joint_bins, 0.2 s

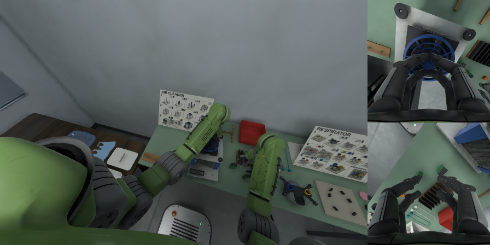R joints 7 -16 49 77 124 142 71, 454 -245 169, 0 0 -100, 69 72 0, 35, tips 18 -26 147, 18 25 146, -18 25 146, -18 -25 146. L joints -26 9 47 53 125 141 -99, 520 -14 216, 0 1 -100, 35 -94 -1, 0, tips 19 4 146, 18 -6 146, -18 -6 145, -18 5 145. Torso joints 847. Base. Head 17 52. Camera 106 20 887, 59 18 -79, 30 -96 0

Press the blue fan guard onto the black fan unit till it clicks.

128 128 128 128 128 128 128 70 128 128 128 128 128 128 128 128 128 128 128 128 128 129 126 128 130 126 130 0 128 128 128 128 128 128 128 128 128 128 128 128 128 128 128 128 128 128
